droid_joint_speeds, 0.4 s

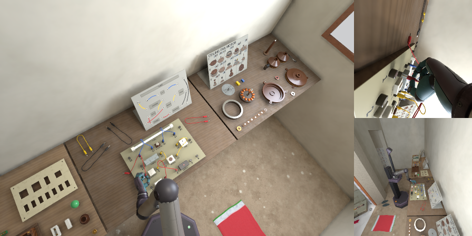R joints 6 67 25 122 20 -83 -93, 532 39 63, 59 -67 -44, 76 65 2, 0, tips 18 35 106, 19 56 107, 6 45 62, -10 43 56, -22 42 51. Torso joints 733. Base. Camera 355 14 1323, 35 -20 -91, -31 -95 9

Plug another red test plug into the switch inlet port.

[-0.01, 0.04, -0.01, -0.02, -0.01, -0.02, 0.01, 1.00, 0.000, 0.000, 0.000, 0.000, 0.000, 0.000, 0.000, 0.000, 0.000, 0.000, 0.000, 0.000, 0.000, 0.000, 0.000, 0.000, 0.000, 0.000, 0.000]
